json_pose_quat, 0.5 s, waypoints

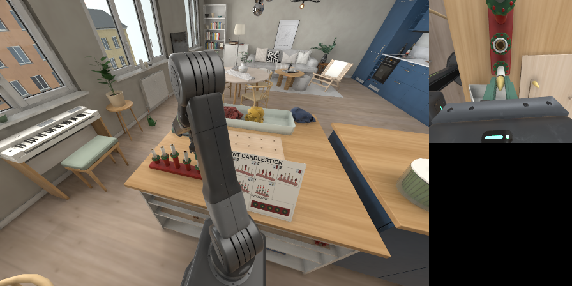R 445 259 170, 0 0 -100, 100 8 0, 18. Base. Head 15 40. Camera -86 23 755, 74 19 -65, 25 -97 0
{"arm": {"position": [0.445, 0.259, 0.170], "rotation": [0.001, 0.677, 0.736, -0.001], "gripper": 0.018}, "base": [0.000, 0.000, 0.000], "head": [0.256, 0.700]}

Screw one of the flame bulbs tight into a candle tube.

{"arm": {"position": [0.445, 0.260, 0.170], "rotation": [0.002, 0.885, 0.465, 0.001], "gripper": 0.025}, "head": [0.253, 0.700]}
